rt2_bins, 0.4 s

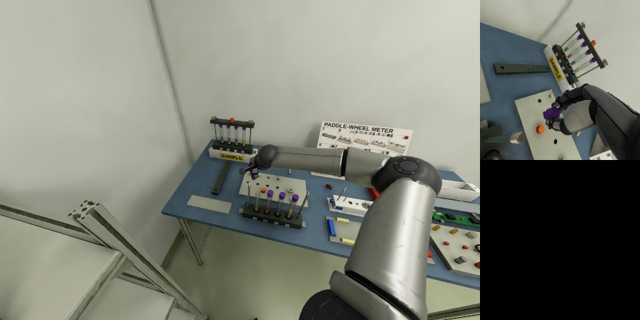R 543 -287 1026, 1 0 -100, 97 -23 1, 16, tips 13 24 105, 20 53 105, 5 52 106, -9 36 47. Base. Head -24 40. Camera 128 -37 1508, 70 -31 -64, -41 -91 0

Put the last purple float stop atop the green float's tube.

0 83 139 139 127 128 106 251 128 128 128 128 128 128 128 128 128 128 128 128 128 128 128 128 128
